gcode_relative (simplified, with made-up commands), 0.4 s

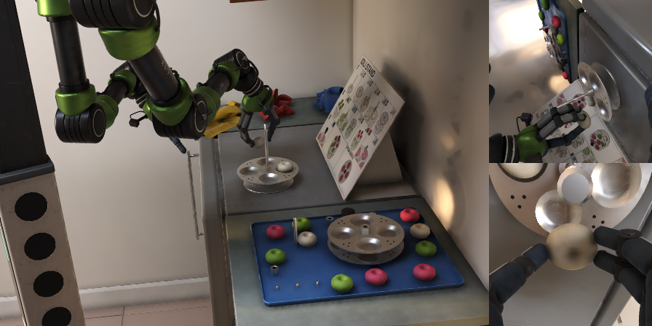R 547 181 961, 0 3 -100, -100 6 1, 37, tips 0 -27 146, 12 27 147, -12 27 147. L 345 299 985, 18 -92 -35, 30 39 -87, 126, tips 0 75 145, 12 -74 147, -12 -74 147. Base. Camera -230 -1378 1704, 38 82 -42, 89 -45 -7

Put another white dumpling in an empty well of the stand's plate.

T1 G91 G1 X1.5 Y-10.0 Z-28.9 A-0.4 B0.0 C0.3 S22.5
